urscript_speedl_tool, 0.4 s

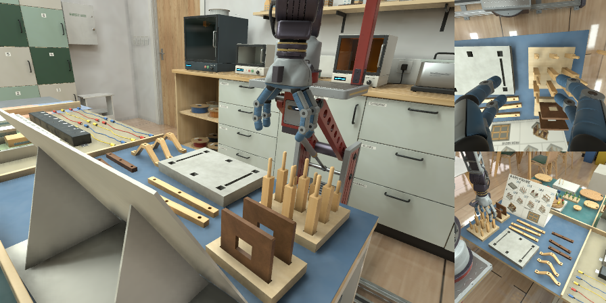R 130 162 575, -1 100 1, 73 1 -69, 91, tips 18 -56 147, 18 51 147, -18 51 147, -18 -51 147. Base. Camera 356, 1 36 93, 100 -3 0

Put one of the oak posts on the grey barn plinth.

speedl(in_tool([-0.004, 0.058, 0.019, -0.01, 0.00, 0.02]), a=5)
rq_move(127)
set_thumb([0.000, 0.025, 0.000])
set_index([0.000, -0.033, 0.000])
set_middle([0.000, -0.033, 0.000])
set_ring([0.000, 0.033, 0.000])
set_base([0.000, 0.000, 0.000])
